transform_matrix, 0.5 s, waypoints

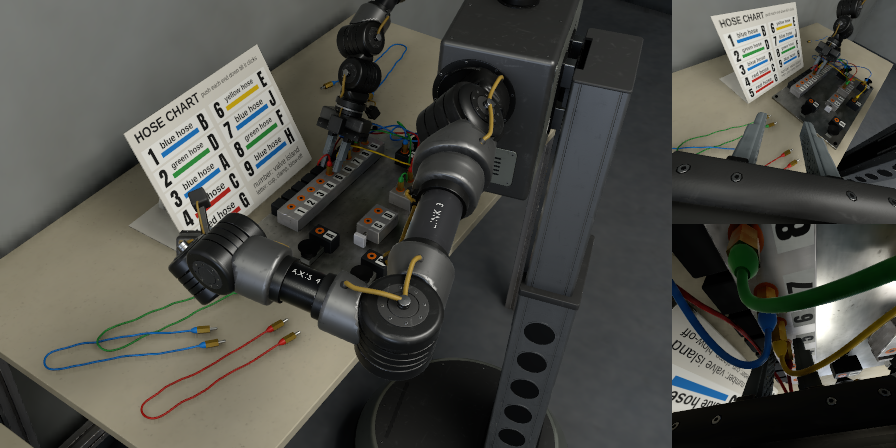R 415 -113 65, 12 49 -86, -97 24 0, 22. L 386 436 329, 30 -81 -50, -94 -34 0, 40. Base. Camera -115 1291 1232, 26 -70 -67, -93 -36 1
right matrix: -0.209 -0.970 0.122 0.415 -0.837 0.241 0.491 -0.113 -0.505 0.001 -0.863 0.065; gripper: 0.022
left matrix: 0.168 -0.940 0.296 0.386 -0.471 -0.340 -0.814 0.436 0.866 -0.003 -0.500 0.329; gripper: 0.040
base: 0.000 0.000 0.000

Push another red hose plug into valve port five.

right matrix: -0.211 -0.970 0.121 0.409 -0.841 0.243 0.484 -0.132 -0.499 0.000 -0.867 0.114
left matrix: 0.168 -0.940 0.296 0.386 -0.471 -0.340 -0.814 0.435 0.866 -0.003 -0.500 0.329
base: 0.000 0.000 -0.001
